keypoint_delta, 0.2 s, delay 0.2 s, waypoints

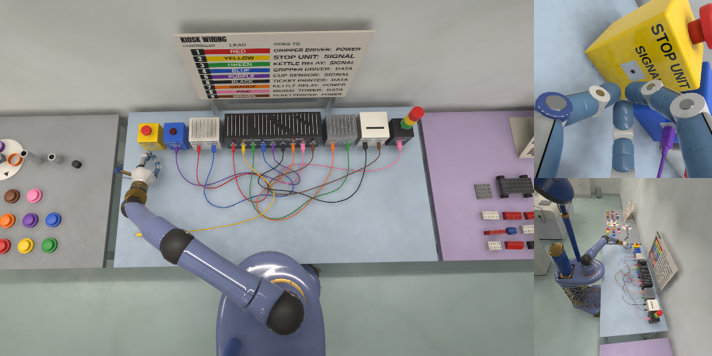R -470 1210 410, 0 45 89, 88 -43 21, 6, tips 0 -11 147, 10 5 147, -9 5 146. Base. Camera 1264, 0 97 26, 100 0 0

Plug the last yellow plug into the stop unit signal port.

R531464433428517472463494507t500487500i511506500m489506500 B500500500
